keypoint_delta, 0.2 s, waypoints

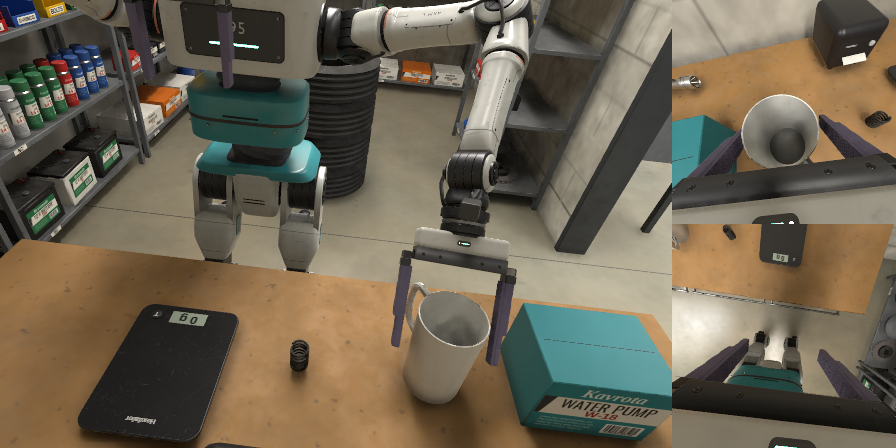R -237 247 716, 0 100 0, -100 0 9, 128. L 197 490 360, -11 77 -63, -99 0 17, 128. Camera 589, 5 61 79, 100 -8 0

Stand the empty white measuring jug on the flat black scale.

R500500500 L500501500539499494460500507
